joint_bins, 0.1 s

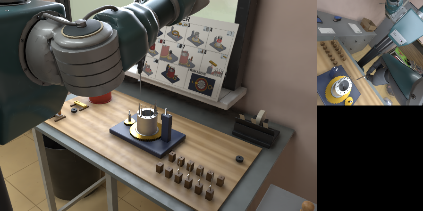R joints 103 6 -118 62 -40 111 36, 493 -9 287, -13 -3 -99, -96 -24 13, 0, tips 15 40 124, 17 51 125, 7 45 63, -10 43 56, -22 42 51. Torso joints 811. Base. Camera -275 -455 636, 79 38 -48, 45 -89 4

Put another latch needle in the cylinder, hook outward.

125 126 127 125 126 127 127 1 128 128 128 128 128 128 128 128 128 128 128 128 128 128 128 128 128 128 128
